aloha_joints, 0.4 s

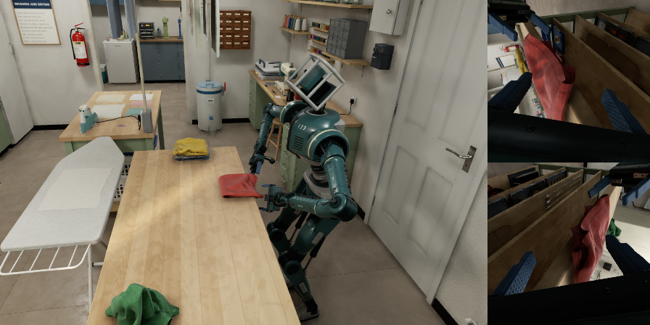R joints 40 77 -91 132 -9 2 -58, 296 -118 882, 34 84 -43, -20 51 84, 102. L joints 33 73 -83 133 44 -4 -112, 298 95 884, 34 -84 -42, 20 50 -84, 102. Torso joints 411. Base. Camera 675 1443 1790, -18 -87 -46, -98 19 2
[0.576, 1.269, -1.442, 2.318, 0.776, -0.068, -1.963, 0.92, 0.704, 1.342, -1.591, 2.304, -0.163, 0.030, -1.019, 0.92, 0.411, 0.000, 0.000, 0.000]

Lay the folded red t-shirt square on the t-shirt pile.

[0.484, 1.224, -1.343, 2.315, 0.720, -0.114, -1.934, 0.92, 0.718, 1.307, -1.605, 2.305, -0.173, -0.002, -1.018, 0.92, 0.411, 0.000, 0.000, 0.000]
